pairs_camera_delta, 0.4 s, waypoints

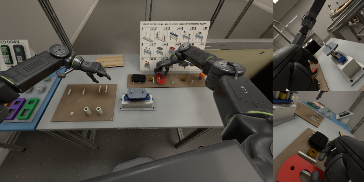R 147 -103 704, -23 74 63, -97 -15 -18, 13, tips 14 21 90, 14 58 92, 5 36 62, -8 33 55, -18 33 50. L -165 -53 539, 42 58 69, -90 16 42, 46, tips 12 1 103, 13 -79 103, 5 -36 62, -8 -33 55, -18 -32 50. Base. Head -13 53. Camera 535, 0 -59 -80

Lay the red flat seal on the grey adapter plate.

R: position x=-8 y=+21 z=+11 rotation rx=-0.6 ry=+0.4 rz=-0.3 grip=-1 thumb thumb_x=+0 thumb_y=+0 thumb_z=+0 index index_x=+0 index_y=+0 index_z=+0 middle middle_x=+0 middle_y=+0 middle_z=+0 ring ring_x=+0 ring_y=+0 ring_z=+1 little little_x=+1 little_y=+0 little_z=+0 | L: grip=-1 thumb thumb_x=+0 thumb_y=+0 thumb_z=+0 index index_x=+0 index_y=+1 index_z=+0 middle middle_x=+0 middle_y=+0 middle_z=+0 ring ring_x=+0 ring_y=+0 ring_z=-1 little little_x=+0 little_y=+0 little_z=+0 | base forward=+0 left=+0 turn_left=+0.0 | head pan=+0.1 tilt=-0.1
